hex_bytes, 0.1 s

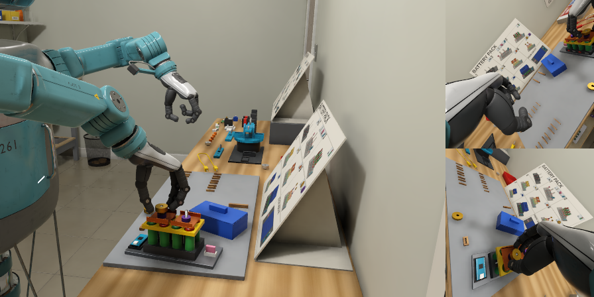R -114 330 720, 0 100 -1, 89 1 46, 28, tips 15 26 124, 24 68 125, 7 69 125. L -103 244 1054, -1 100 0, -92 -1 39, 12, tips 18 -28 107, 18 -66 108, 6 -44 74. Camera 442, 1 28 96, 100 -2 0

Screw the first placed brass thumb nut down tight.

8028077FE7F37FC675B5A8008008008008008008008008007FF800800800800800E0C800800800800800800800800800
